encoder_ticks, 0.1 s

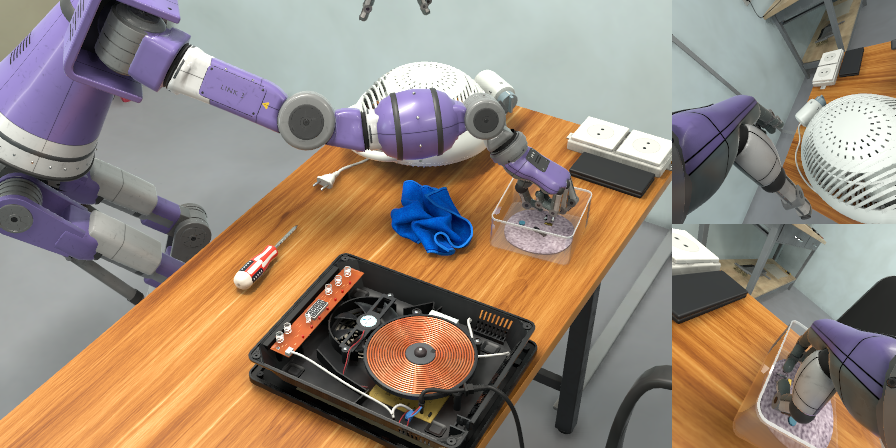R joints 93 23 -20 37 8 -57 34, 744 -410 16, 9 -3 -100, 81 -57 9, 3, tips 17 33 107, 18 59 108, 7 44 67, -10 41 60. L joints 105 6 -48 98 32 -115 56, 564 -24 236, 0 0 -100, -100 0 0, 96, tips 15 12 123, 21 -106 124, 4 -106 125, -13 -107 122. Torso joints 315. Camera 162 -1713 1115, 12 77 -62, 98 -19 -4
3105,2312,1826,2471,2140,1399,2432,3,17,33,107,18,59,108,7,44,67,-10,41,60,3247,2121,1501,3166,2415,737,2680,96,15,12,123,21,-106,124,4,-106,125,-13,-107,122,315

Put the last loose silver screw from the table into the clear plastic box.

3111,2324,1832,2525,2147,1343,2423,9,17,30,106,17,64,108,7,45,70,-10,40,65,3247,2121,1501,3166,2415,737,2680,96,15,12,123,21,-106,124,4,-106,125,-13,-107,122,315
